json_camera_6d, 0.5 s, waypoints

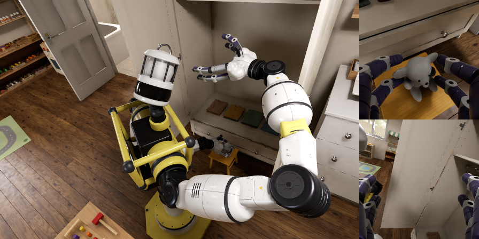R 171 -319 1076, -63 -41 66, 64 -75 15, 202, tips 29 -117 235, 29 116 235, -29 116 235, -29 -116 235. L 438 257 1945, 74 18 65, 46 56 -69, 80, tips 29 54 235, 29 -52 235, -29 -52 235, -29 52 235. Camera 1881, -15 -71 -68
{"right": {"position": [0.171, -0.319, 1.076], "rotation": [-0.438, -0.519, -0.734, 0.642, -0.752, 0.149], "gripper": 0.202, "thumb": [0.029, -0.117, 0.235], "index": [0.029, 0.116, 0.235], "middle": [-0.029, 0.116, 0.235], "ring": [-0.029, -0.116, 0.235]}, "left": {"position": [0.438, 0.257, 1.945], "rotation": [0.490, -0.804, -0.335, 0.458, 0.565, -0.687], "gripper": 0.080, "thumb": [0.029, 0.054, 0.235], "index": [0.029, -0.052, 0.235], "middle": [-0.029, -0.052, 0.235], "ring": [-0.029, 0.052, 0.235]}}

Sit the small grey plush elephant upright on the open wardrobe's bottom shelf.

{"right": {"position": [0.171, -0.319, 1.076], "rotation": [-0.438, -0.519, -0.734, 0.642, -0.752, 0.149], "gripper": 0.202, "thumb": [0.029, -0.117, 0.235], "index": [0.029, 0.116, 0.235], "middle": [-0.029, 0.116, 0.235], "ring": [-0.029, -0.116, 0.235]}, "left": {"position": [0.437, 0.257, 1.945], "rotation": [0.487, -0.806, -0.337, 0.455, 0.564, -0.689], "gripper": 0.036, "thumb": [0.029, 0.036, 0.235], "index": [0.029, -0.027, 0.234], "middle": [-0.029, -0.044, 0.234], "ring": [-0.029, 0.046, 0.234]}}
